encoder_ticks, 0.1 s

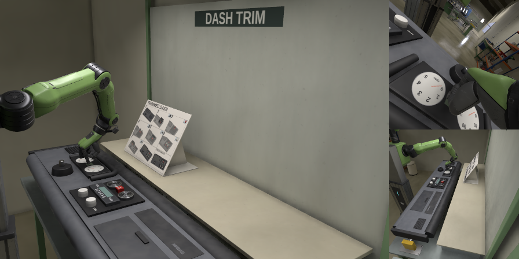R joints -60 124 76 60 33, 424 -430 920, 12 0 -99, -15 99 -2, 0, tips 31 52 81, 17 50 125, 6 43 76, -10 40 66. Torso joints 707. Base. Camera -1164 -195 1505, 87 -42 -27, -43 -90 1
1369,3461,2913,2731,2427,0,31,52,81,17,50,125,6,43,76,-10,40,66,707,0,0,2048

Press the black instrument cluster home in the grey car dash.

1364,3464,2917,2717,2425,0,28,45,80,13,50,125,6,44,74,-10,40,66,706,0,0,2048
